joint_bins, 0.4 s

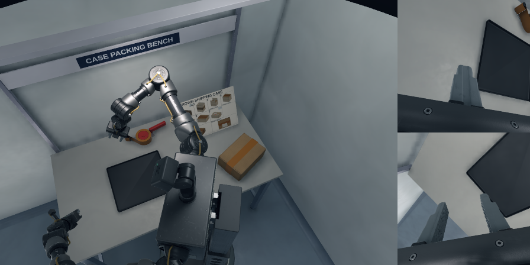R joints 120 55 -121 120 -67 -8 62, 527 -370 372, 37 0 -93, -93 0 -37, 50. L joints 87 15 -121 69 -17 22 -72, 649 18 217, 11 -67 -73, -79 -51 35, 0. Torso joints 855. Base. Camera -30 363 1649, 7 -55 -83, -99 -15 2

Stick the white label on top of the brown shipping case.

127 127 128 126 129 128 127 116 128 127 128 125 128 130 128 0 128 47 121 166
